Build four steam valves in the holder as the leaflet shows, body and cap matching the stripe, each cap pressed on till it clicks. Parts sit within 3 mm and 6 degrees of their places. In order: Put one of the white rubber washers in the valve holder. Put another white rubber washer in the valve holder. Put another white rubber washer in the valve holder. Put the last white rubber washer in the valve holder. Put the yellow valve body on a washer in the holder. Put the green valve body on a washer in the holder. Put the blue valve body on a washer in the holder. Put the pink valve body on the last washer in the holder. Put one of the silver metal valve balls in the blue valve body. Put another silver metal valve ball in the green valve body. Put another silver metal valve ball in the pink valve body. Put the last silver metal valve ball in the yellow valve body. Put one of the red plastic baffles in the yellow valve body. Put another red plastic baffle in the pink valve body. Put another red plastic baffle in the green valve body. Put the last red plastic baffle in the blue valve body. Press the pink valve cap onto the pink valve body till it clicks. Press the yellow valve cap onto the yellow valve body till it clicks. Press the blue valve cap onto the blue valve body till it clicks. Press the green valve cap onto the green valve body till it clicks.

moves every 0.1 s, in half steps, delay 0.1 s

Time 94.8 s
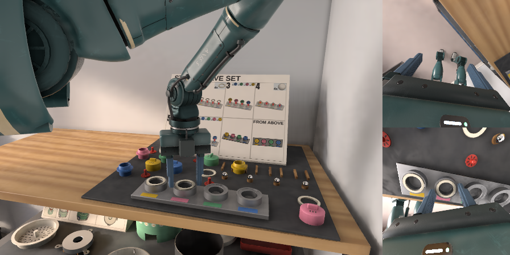C515 R493571386500600500599500513055e525468338 L347524377499600500596500527110e287486335

R507476512
R521474539502504499500
R536482566500512500500
R544492580500516500500
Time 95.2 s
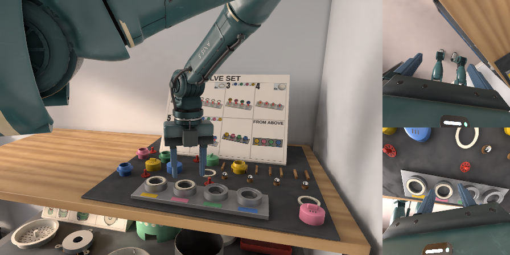C515 R499566396500600500600500507055e526469338 L347524377499600500596500527110e287486335

R545498584500518500503
R538502569500518500500
R527506552502514499500
R521508548501510497500
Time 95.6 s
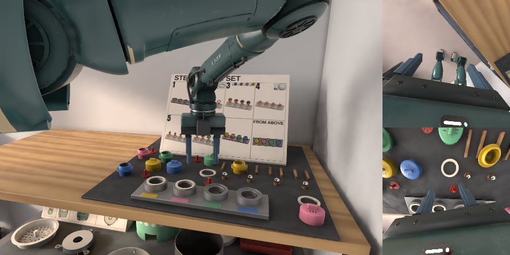C515 R506566408499600500600501496058e528483342 L347524377499600500596500527110e287486335

R521510541501510497500
R521520529502514499500
R511518517502510499500
R501510508
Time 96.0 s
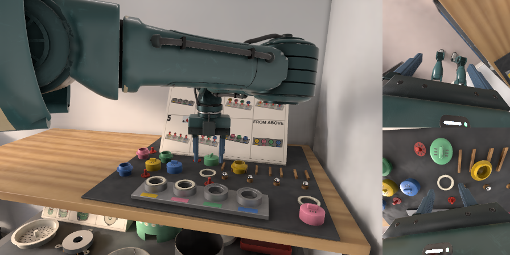C515 R510570414500600500599500488058e529507342 L347524377499600500596500527110e287486335

hold
hold
hold
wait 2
R500510500
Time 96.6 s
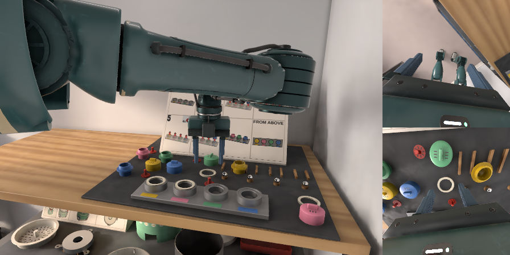C515 R509570415500600500599500488058e528508342 L347524377499600500596500527110e287486335

R499522498500502500503
R497530499
R497530499500500500500
R500522500500500500496
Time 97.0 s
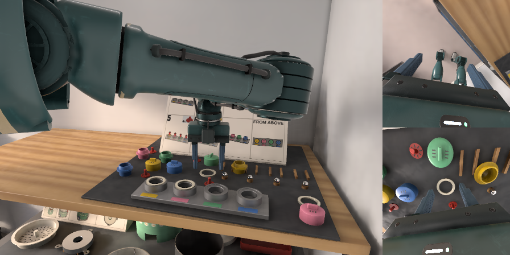C515 R509576414500600500599500487061e528511342 L347524377499600500596500527110e287486335

R499516498500500500500
R500510500
R500506500
hold
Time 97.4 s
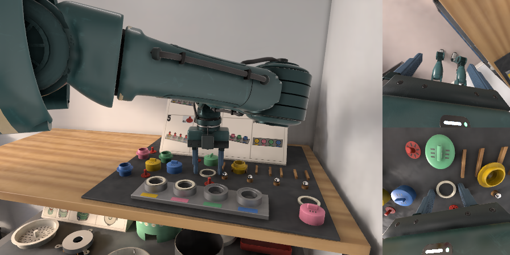C515 R509578414500600500599500487057e528513342 L347524377499600500596500527110e287486335

hold
R500500500500500500479
hold
hold
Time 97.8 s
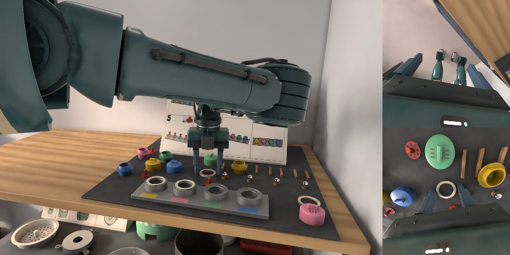C515 R509578414500600500599500487047e528513342 L347524377499600500596500527110e287486335

hold
R500498500
R501484497
R502470493
R503468486e512424498
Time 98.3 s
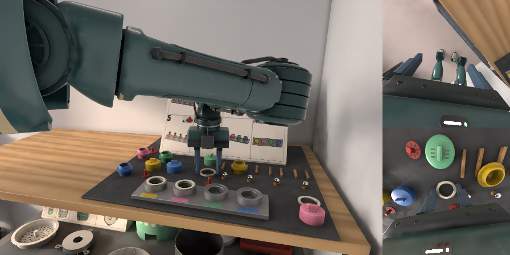C515 R509576414500600500599500487046e528509342 L347524377499600500596500527110e287486335

R499474479500498500500
R498478475498500501500e488344519
R499478475e483382511
R504478475
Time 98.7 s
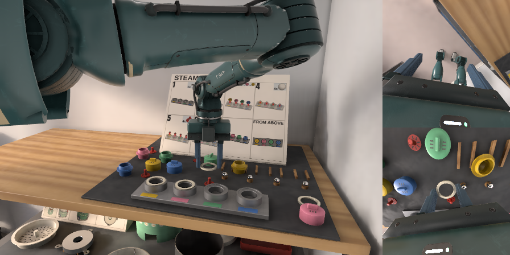C515 R509570410501600500599499488046e527482344 L347524377499600500596500528110e287486335

R504478463
R505480432
R507482406500502500500
R508488397
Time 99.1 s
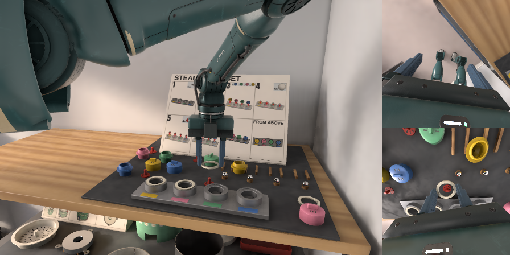C515 R510566398501600500599500488046e524465337 L347524377499600500596501527110e287486335

R507496408
R506500434
R503500461498500501500
R500500483
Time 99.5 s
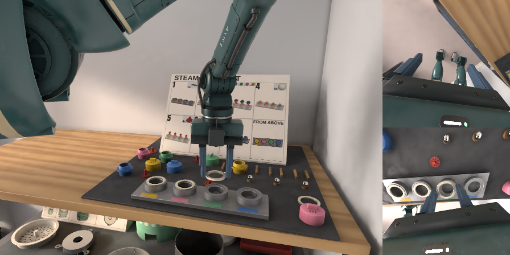C515 R511565381500600500599500487046e521456329 L347524377499600500596500527110e287486335

hold
hold
hold
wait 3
R500512500
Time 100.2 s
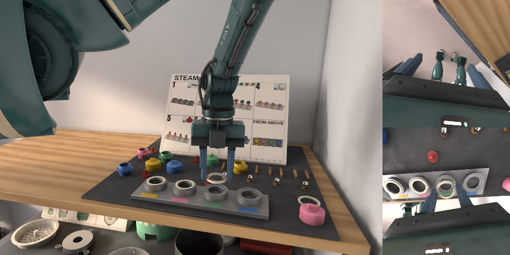C515 R511565380500600500599500487046e521456329 L347524377499600500596500527110e287486335

R500522500
R500524500
R500522500
R500516500
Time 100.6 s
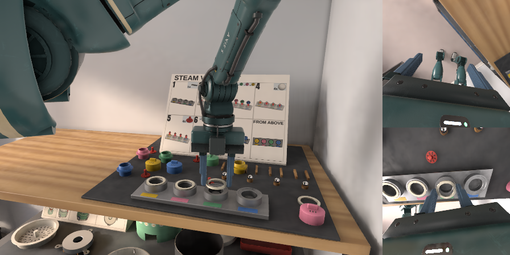C515 R511570380500600500599500487046e522458331 L347524377499600500596500527110e287486335

R500510500
R500506500
R500504500500500500515
R500502500500500500509
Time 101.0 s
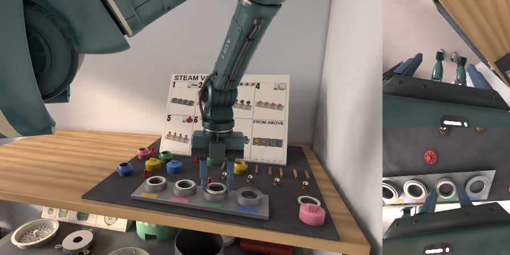C515 R511571380500600500599500487051e523459332 L347524377499600500596500527110e287486335

R500500500
hold
R500496500
R504486499
R513476500500502500500
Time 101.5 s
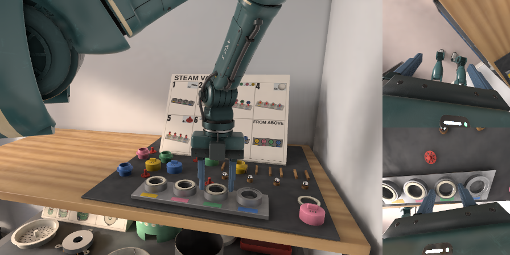C515 R511571380500600500599500487055e523459331 L347524377499600500596500527110e287486335

R542476498500516500500
R573482495500530500500
R589490493500536500500
R593496492500538500504
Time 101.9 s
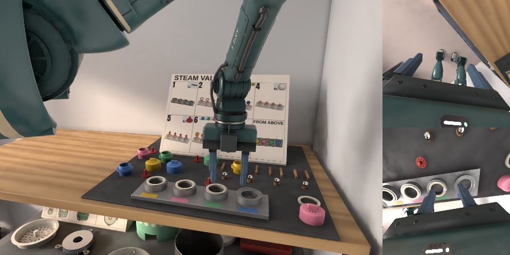C515 R525566379500600500595500469055e523457326 L347524377499600500596500527110e287486335

R593498492500538500500
R593500492499536498500
R593500492499536498500
R593502492499538498500
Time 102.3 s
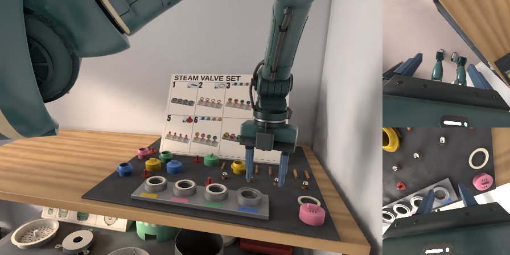C515 R543566377500600500585500447059e525461324 L347524377499600500596500527110e287486335

R590508491501538497500
R582512492502536499500
R560518495500528500500
R533522497499520498500
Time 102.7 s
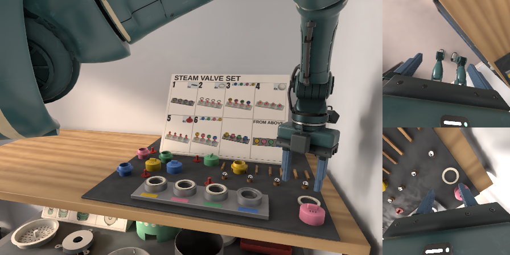C515 R562568375499600500565501424059e528468326 L347524377499600500596500527110e287486335

R512516498499512498500
hold
hold
hold
